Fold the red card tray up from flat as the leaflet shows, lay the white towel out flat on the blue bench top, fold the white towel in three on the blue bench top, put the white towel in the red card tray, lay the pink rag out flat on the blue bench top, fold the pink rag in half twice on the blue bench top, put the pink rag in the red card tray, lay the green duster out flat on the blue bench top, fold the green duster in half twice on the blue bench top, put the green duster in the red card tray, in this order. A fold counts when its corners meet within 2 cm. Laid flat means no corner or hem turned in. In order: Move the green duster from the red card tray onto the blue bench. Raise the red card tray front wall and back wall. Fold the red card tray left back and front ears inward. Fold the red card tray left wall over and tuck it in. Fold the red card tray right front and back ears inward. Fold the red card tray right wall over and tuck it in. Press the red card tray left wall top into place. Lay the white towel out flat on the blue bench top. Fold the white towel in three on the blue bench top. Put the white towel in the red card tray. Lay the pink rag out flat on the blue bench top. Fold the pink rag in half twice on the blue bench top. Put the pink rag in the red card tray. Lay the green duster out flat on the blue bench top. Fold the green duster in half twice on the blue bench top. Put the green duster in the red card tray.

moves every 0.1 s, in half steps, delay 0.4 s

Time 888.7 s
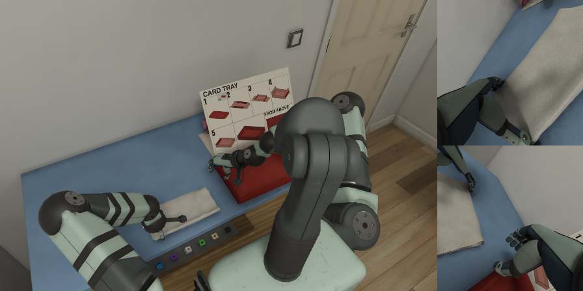C545 R501707417485598509416483552043t512512604i518567605m503568605r490568602e585619400 L448729379500600500543500410080t513530590i518392591m503391592r489392590e426628324

Lt502478504i500508503m500505503r500503502
L498502500t501481501i500507502m500505502r500504503
Lt501484501i500509504m500510506r500505504
Lt500486499i500508504m500510506r500508505
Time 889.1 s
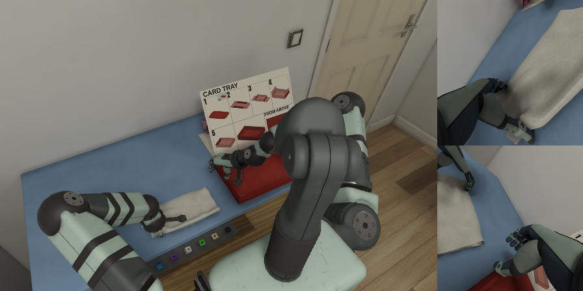C545 R501707417485598509416483552043t512512604i518567605m503568605r490568602e585619400 L448727378500600500543500410080t513505604i517410600m503401596r489396594e426627324

L498506499t500494501i500504504m500508506r500510506
Lt500501501i500499503m500503504r500511504
Li501500502m500507502r500511502
Lt500501499i501503500m500507501r500512501
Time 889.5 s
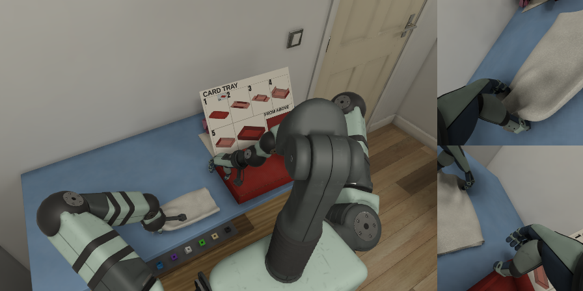C545 R501707417485598509416483552043t512512604i518567605m503568605r490568602e585619400 L448726378500600499543499410069t513495606i517419603m503409601r490401597e426626324

Lt500502498i501502499m500506500r500511500
Lt500503499i501501499r500508500
Lt500504499i500500499m500502500
Lr500502500
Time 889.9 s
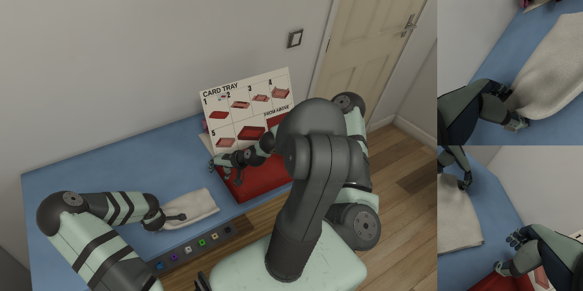C545 R501707417485598509416483552043t512512604i518567605m503568605r490568602e585619400 L448726379500600501543501410063t513494607i517421607m503416606r490414602e426626324

Lt500503499i500499500m500501500
L500502492t500507499i500495499m500496499r500495499
L500496492i500498500m500501500r500496500
L500488492t500507499i500495500m500497500r500492500
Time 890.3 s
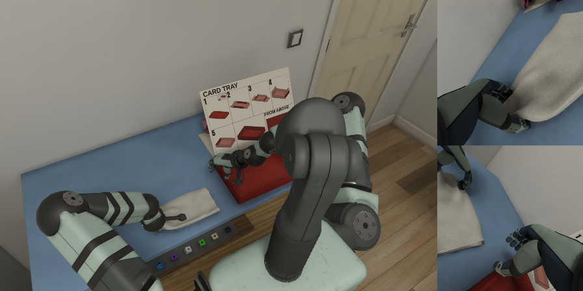C545 R501707417485598509416483552043t512512604i518567605m503568605r490568602e585619400 L448726379499600501543501410063t513496606i517422606m503419605r490424602e426626324

L502480493t500508499i500496500m500495501r500493500
L509464494t500510497i500491497m500490499r500488499
L511446493t500511496i500490496m500489497r500487497
L511436495t500511495i500488494m500489495r500487495
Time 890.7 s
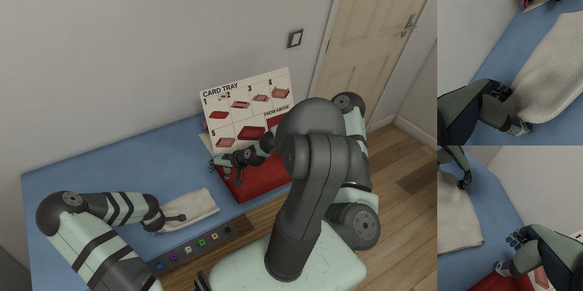C545 R501707418485598509416483552043t512512604i518567605m503568605r490568602e585619400 L448726378500600500543500410073t513503605i517418605m504417605r490420602e426625323

L510438498t501511494i500488493m500489493r500491495
L506460499t499510494i500490494m500491494r500492495
Lt498506496r500494495
Lt499503497i500497498m500497498
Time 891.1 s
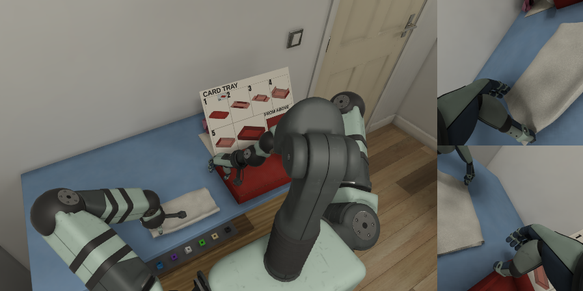C545 R501707417485598509416483552043t512512604i518567605m503568605r490568602e585619400 L449717377500600500543500410080t513514602i517408602m503407603r490407600e428617320

hold
L500498498
Lt501500500
L501498498
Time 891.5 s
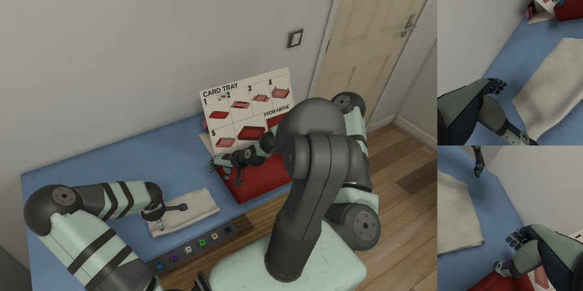C545 R501707417485598509416483552043t512512604i518567605m503568605r490568602e585619400 L450710377500600500543500410080t512524596i517397596m503396597r489397594e429614318

Lt500498502i500503502m500502501r500500501
Lt500493505i500508506m500506504r500504503
Lt499488507i500512508m500511507r500509506
Lt499488507i500512507m500511507r500512508
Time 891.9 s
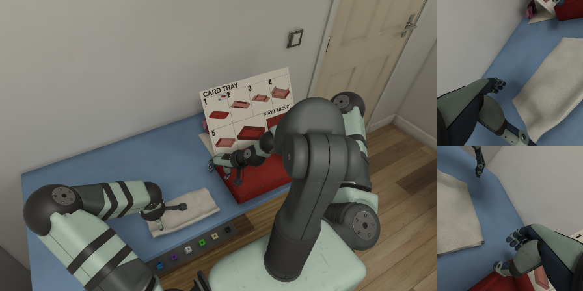C545 R501707417485598509416483552043t512512604i518567605m503568605r490568602e585619400 L450710377500600500543500410080t512525595i518396595m503396596r489396593e429613318

Lt501491504m500509505
Lr500507504
hold
hold
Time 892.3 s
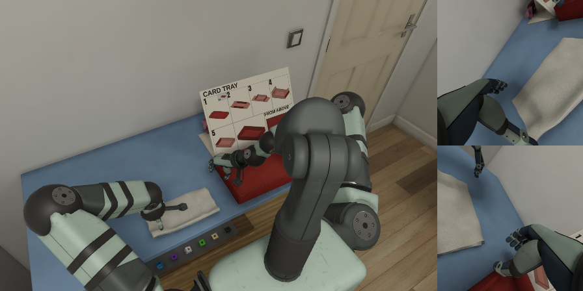C545 R501707417485598509416483552043t512512604i518567605m503568605r490568602e585619400 L450710377500600500543500410080t512517600i517405601m503403601r489401597e429613318

B496500500
B485500499
Lt499501500 B470499498
B458499497
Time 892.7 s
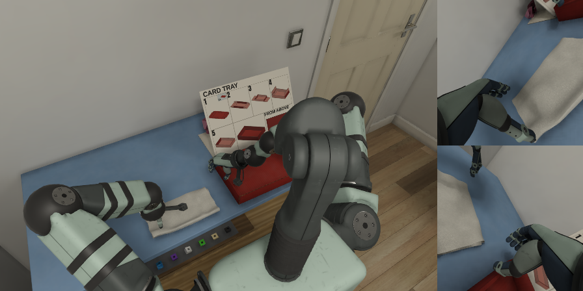C545 R501707417485598509416483552043t512512604i518567605m503568605r490568602e585619400 L450710377500600500543500410080t513510603i517411604m503410605r490410602e429614318

B454499497
B459499497
B472499498
hold
